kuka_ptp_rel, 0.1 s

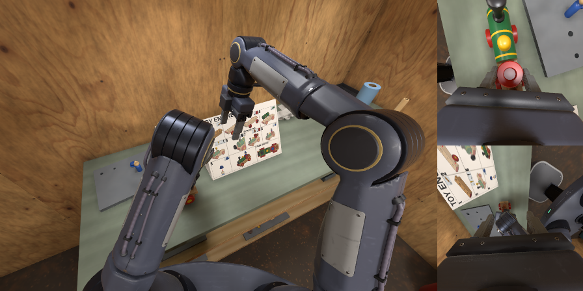R joints -32 40 -1 57 -7 93 92, 496 11 390, -8 15 -99, -87 -49 0, 72. L joints -41 57 -41 101 -15 49 128, 442 208 98, -11 46 -88, 97 24 1, 55. Torso joints 595. Base. Camera 54 7 770, 69 6 -72, 9 -100 0

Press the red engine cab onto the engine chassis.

L: PTP_REL {A1 0.03, A2 0.18, A3 0.01, A4 -0.03, A5 0.01, A6 -0.08, A7 0.05}
L: GRIP(45.3)
